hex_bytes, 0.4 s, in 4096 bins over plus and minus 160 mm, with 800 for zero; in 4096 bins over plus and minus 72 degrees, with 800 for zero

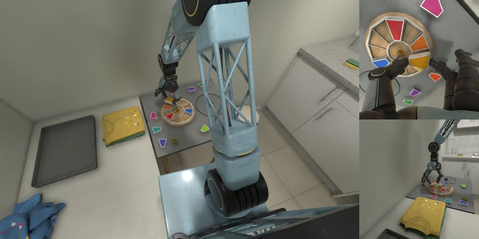R -63 733 660, -2 100 0, -76 -1 65, 47, tips 0 -37 176, 30 95 176, 0 33 178, -30 95 177. Camera 824, 0 83 56, 100 0 0

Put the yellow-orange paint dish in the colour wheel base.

7D683499F8057FE7F4CA6800800800800800800800800800800800800
